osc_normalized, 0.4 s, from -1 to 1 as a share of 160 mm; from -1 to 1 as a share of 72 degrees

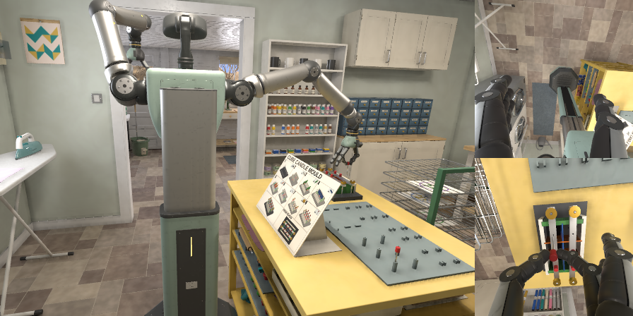R 107 -863 1026, 0 0 -100, 1 100 0, 8, tips 0 -15 144, 23 81 144, 0 11 146, -23 84 143. L 503 220 1435, 0 0 -100, 0 -100 0, 126, tips 0 76 145, 23 -74 147, 0 -74 147, -23 -74 147. Base. Camera -1168 61 1432, 94 -23 -26, -23 -97 3

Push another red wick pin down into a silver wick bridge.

[-0.004, -0.005, -0.090, 0.021, -0.001, -0.001, 1.00, 0.000, 0.000, 0.000, 0.000, 0.000, 0.000, 0.000, 0.000, 0.000, 0.000, 0.000, 0.000, 0.001, -0.003, 0.000, 0.000, 0.000, 0.000, -1.00, 0.000, 0.000, 0.000, 0.000, 0.000, 0.000, 0.000, 0.000, 0.000, 0.000, 0.000, 0.000, 0.000, 0.000, 0.000]
